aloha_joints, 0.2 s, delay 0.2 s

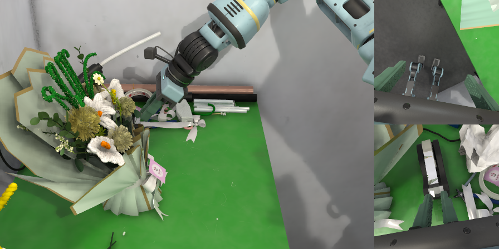R joints 69 122 -76 104 77 -22 48, 312 -748 843, 45 -39 -80, -66 -75 0, 17. L joints 136 6 -71 91 -75 110 -91, 431 -27 1055, 0 0 -100, 0 -100 0, 110. Torso joints 330. Camera 957 22 1493, -59 -58 -56, -71 70 3
[2.378, 0.109, -1.241, 1.580, -1.309, 1.915, -1.584, 1.00, 1.212, 2.123, -1.324, 1.818, 1.349, -0.383, 0.837, 0.16, 0.330]

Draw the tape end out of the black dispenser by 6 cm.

[2.378, 0.109, -1.241, 1.580, -1.310, 1.915, -1.584, 1.00, 1.209, 2.122, -1.323, 1.814, 1.357, -0.382, 0.828, 0.50, 0.330]
